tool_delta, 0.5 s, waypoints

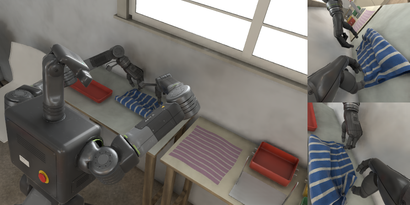R 90 911 1130, 5 100 7, -6 -7 100, 46, tips 15 17 125, 24 77 125, 6 77 126, -10 40 66, -21 39 59. L -34 936 1258, 16 98 13, -85 7 52, 29, tips 15 -25 124, 24 -69 125, 7 -69 125, -10 -40 66, -22 -39 60. Base. Camera 1757, 4 64 77, 100 -7 0

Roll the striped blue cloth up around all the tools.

R505512504505502551501t500500500i500500500m500500500r500500500l500500500 L501501512500500500499t500500500i500500500m500500500l500500500 B500500500
